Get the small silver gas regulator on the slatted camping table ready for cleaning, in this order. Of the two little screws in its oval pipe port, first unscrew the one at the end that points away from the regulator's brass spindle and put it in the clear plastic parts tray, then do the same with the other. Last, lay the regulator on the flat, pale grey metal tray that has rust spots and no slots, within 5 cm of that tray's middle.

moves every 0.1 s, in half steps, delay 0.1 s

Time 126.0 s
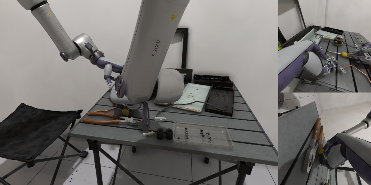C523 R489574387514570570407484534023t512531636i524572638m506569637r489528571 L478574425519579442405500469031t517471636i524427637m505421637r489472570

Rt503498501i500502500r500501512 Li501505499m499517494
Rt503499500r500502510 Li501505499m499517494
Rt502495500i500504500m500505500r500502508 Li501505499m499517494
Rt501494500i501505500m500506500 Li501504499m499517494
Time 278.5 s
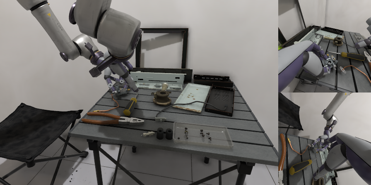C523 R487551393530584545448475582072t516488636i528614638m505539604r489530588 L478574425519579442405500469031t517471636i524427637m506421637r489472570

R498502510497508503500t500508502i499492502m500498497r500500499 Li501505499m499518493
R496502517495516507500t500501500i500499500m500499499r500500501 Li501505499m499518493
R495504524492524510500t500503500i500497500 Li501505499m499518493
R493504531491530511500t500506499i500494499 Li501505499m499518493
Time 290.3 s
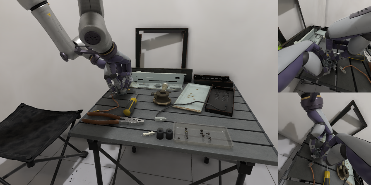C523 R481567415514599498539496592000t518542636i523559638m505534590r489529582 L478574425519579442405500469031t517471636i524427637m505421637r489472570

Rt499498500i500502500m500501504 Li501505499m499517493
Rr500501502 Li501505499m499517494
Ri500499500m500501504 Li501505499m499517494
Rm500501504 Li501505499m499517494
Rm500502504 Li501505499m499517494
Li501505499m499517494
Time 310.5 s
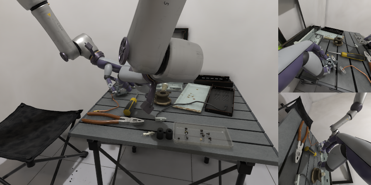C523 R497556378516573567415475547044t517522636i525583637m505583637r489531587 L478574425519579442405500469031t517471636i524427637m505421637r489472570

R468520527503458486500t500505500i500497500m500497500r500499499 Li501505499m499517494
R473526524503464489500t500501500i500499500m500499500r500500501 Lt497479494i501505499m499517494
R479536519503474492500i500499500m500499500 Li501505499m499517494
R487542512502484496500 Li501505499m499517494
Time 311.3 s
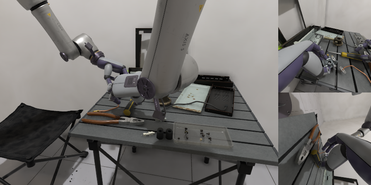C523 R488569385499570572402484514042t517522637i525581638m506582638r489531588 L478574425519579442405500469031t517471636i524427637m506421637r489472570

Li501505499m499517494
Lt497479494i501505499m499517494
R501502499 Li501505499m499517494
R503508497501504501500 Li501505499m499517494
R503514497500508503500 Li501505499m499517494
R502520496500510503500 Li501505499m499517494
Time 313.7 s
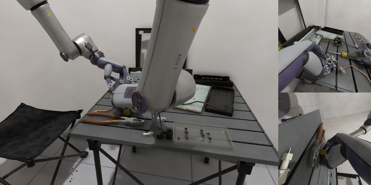C523 R489575384503569572404483521025t514531637i524573638m505571638r489531588 L478574425519579442405500469031t517471636i524427637m506422637r489472570

R500504500t503500500i499492499m500501500 Li501505499m499517494
R501496501t503505499i500495499m500497499r500500499 Li501505499m499517494
R501482501t503510498i499493498m500494498r500499496 Li501505499m499517494
R500466500t503515496i500494497m500493497r500498495 Li501505499m499517494
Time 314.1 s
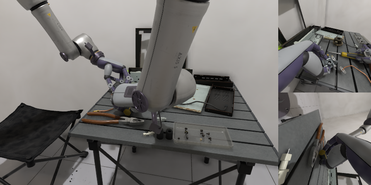C523 R489575384503570572404482521023t515530637i524570639m505569638r489531588 L478574425519579441405500469031t517471636i524427637m505422637r489472570

R500454500t501512497i500495498m500497499r500499495 Li501504499m499517494
R503446503r500499495 Li501504499
R501438504m500496498r500499495 Li501504499
R501432504t500512497i500493498m500495498r500499495 Li501504499m499517493
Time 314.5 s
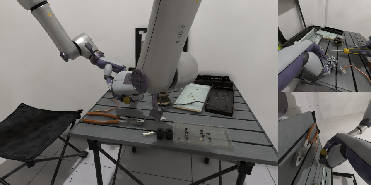C523 R489564384503570572404483521021t516532637i524570638m505569638r489529582 L478574425519579441405500469031t517471636i524427637m506421637r489472570

R501432507499500499500t500513496m500494497r500499495 Li501505499m499517493
R501436510493500495500i499492498r500499495 Li501505499m499517493
R499442514485498492500r500499495 Li501505500m499517494
R498448518478498488500r500500495 Li501505500m499517494
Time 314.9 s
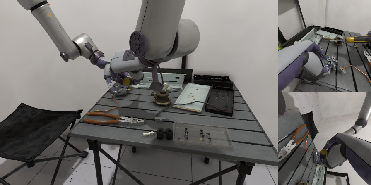C523 R490550386505572569403486521020t515532637i524570638m506569637r489528575 L478574425519579441405500469031t517471636i524427637m505422637r489472570

R496456520477498486500t500513497r500500496 Li501505499m499517494
R498466515481498488500 Lt497480495i501504499m499516494
R498478510486498491500 Lt496482495i501503499m499516494
R500490506 Lt496483495i501503499m499515494
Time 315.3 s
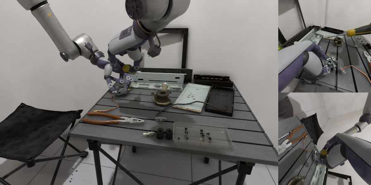C523 R489541389511582557402499521020t515532637i524569638m505569637r489528571 L478574425519579441405500469031t517471636i524427637m505421637r489472570

Lt496484496i501503499m499515495
Li501503499m499514495
Lt497482495i501503499m499515494
R501498501499502501500t500519494i499491497m500491497 Lt497481495i501503500m499515495
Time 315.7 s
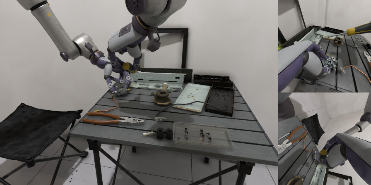C523 R489541389512582555402500521020t515532637i524569638m506569637r489528571 L478574425519579441405500469031t517471636i524427637m505422637r489472570

R500496506495508507500t501526491i499487496m500488495 Lt497480494i501504499m499516494
R499490511491514514500 Li501504499m499516494
R498486515486520518500t503526491i499487496m500486494 Li501504499m499516494
R498484518485526522500 Li501504499m499516494
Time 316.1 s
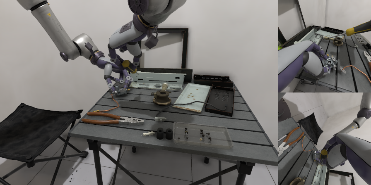C523 R489540391510586550404494529019t513533636i524568638m506569638r489528571 L478574425519579441405500469031t517471636i524427637m506422637r489472570

R496484520483528523500 Lt497480494i501504499m499516494
R499484520483528523500 Li501505499m499516494
R502484520485526525500 Li501505499m499516494
R501484518485526525500 Lt497479494i501505499m499517494
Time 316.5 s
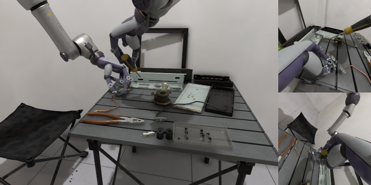C523 R489536394503593537415483549019t513533636i524568638m505569638r489528571 L478574425519579442405500469031t517471636i524427637m506422637r489472570

R499484520483528523500 Li501505499m499517494
R500484521483528523500 Li501505499m499517494
R502486520485528525500 Lt497480494i501505499m499516494
R503486519485528525500 Li501504499m499516494
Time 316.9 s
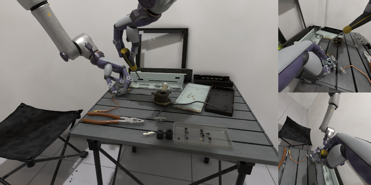C523 R488533398492596526430476568019t513533636i524568638m506569638r489528571 L478574425519579442405500469031t517471636i524427637m506422637r489472570

R503486519485528525500 Li501504499m499516494
R502486520483526523500 Li501504499m499516494
R502486520483526523500 Li501505499m499517494
R502486520483528523500 Li501505499m499517494
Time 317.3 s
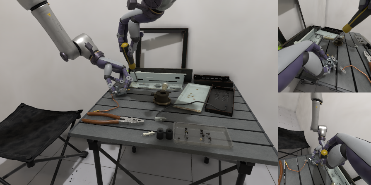C523 R488530402478596516451475583019t513533636i524568638m506569638r489528571 L478574425519579442405500469031t517471636i524427637m505421637r489472570

R505488517485528525500 Lt497479494i501505499m499517494
R505488517485528525500 Li501505499m499517494
R505488517483528523500 Li501505499m499517494
R503488519483526523500 Lt497480494i501504499m499516494
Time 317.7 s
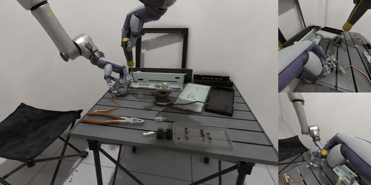C523 R488527405463592511474479594019t513533636i524568638m505569638r489528571 L478574425519579442405500469031t517471636i524427637m505421637r489472570

R505488517483526523500 Li501504499m499516494
R505490514485526522500 Li501504499m499516494
R504492510489522518500 Li501504499m499517494
R502494509492520512500 Lt497479494i501505499m499517494
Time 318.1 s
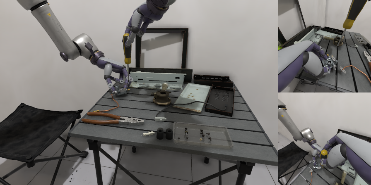C523 R488524409449586509496488599019t513533636i524568638m505569638r489528571 L478574425519579442405500469031t517471636i524427637m506421637r489472570

R501496507497530508500 Li501505499m499517494
R499500501500540506500 Li501505499m499517494
R499504496500542506500 Li501505499m499517494
R497504497498542504500 Li501504499m499517494
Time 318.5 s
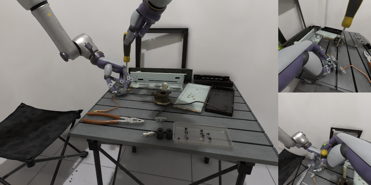C523 R488524410447582520521490597018t513533636i524568638m505569638r489528571 L478574425519579441405500469031t517471636i524427637m506421637r489472570

R496504496500542503500 Lt497480494i501504499m499517494
R496504496500542503500 Li501504499m499517494
R499506499498544504500t505526491 Li501504499m499517494
R494504500498552504500 Lt497479494i501504499m499517494
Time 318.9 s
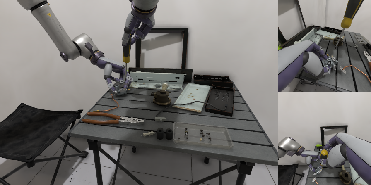C523 R489524410453580537552491585018t513533636i524568638m506569638r489528571 L478574425519579441405500469031t517471636i524427637m506421637r489472570

R490504498498556504500 Li501505500m499517494
R490506498498558504500 Li501505500m499517494
R492506500498566507500 Li501505499m499517494
R490504501498572507500 Lt497481495i501504499m499516494
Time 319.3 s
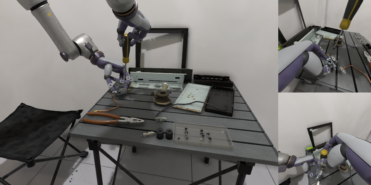C523 R488525410469578554583495555018t514533636i524568638m506568638r489528571 L478574425519579441405500469030t517471636i524427637m505421637r489472570

R489506502498576507500 Lt496483496i501503499m499515495
R489506499500578508500 Lt496484496i501503500m499515495
R487506501500578508500 Li501502500m499515495
R476504509499574501500 Li501502499m499514495
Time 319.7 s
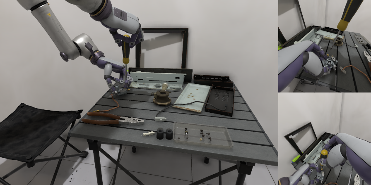C523 R487526411498576564600501501018t514533636i524568638m505568638r489528571 L478574425519579441405500469031t517471636i524427637m505421637r489472570

R465506515497568494500 Lt496485496i501502499m499514495
R470506517497576497500 Lt496486496i501501499m499513495
R482506516500586506500 Lt497484496i501502500m499514496
R487504515501580510500 Lt497482495i501503500m499515495
